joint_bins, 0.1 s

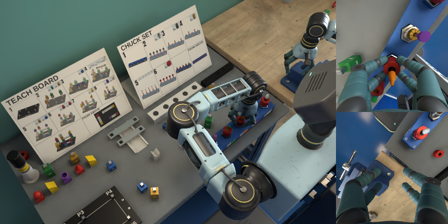R joints 72 106 -58 130 103 -98 -13, 309 -402 191, 0 0 -100, 78 63 0, 44, tips 18 -30 131, 19 30 131, -19 30 131, -19 -30 131. L joints 91 -3 -95 98 -90 84 -49, 315 -112 87, 0 0 -100, -87 -50 0, 17, tips 19 17 129, 19 -16 130, -19 -18 130, -19 19 130. Torso joints 726. Base. Camera -25 554 1119, 44 -37 -82, -64 -77 0

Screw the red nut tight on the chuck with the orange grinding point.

128 128 128 128 128 128 128 101 128 128 128 128 128 128 128 128 128 128 128 128 128 128 128 128 128 128 169 36 128 128 128 128 128 128 128 128 128 128 128 128 128 128 128 128
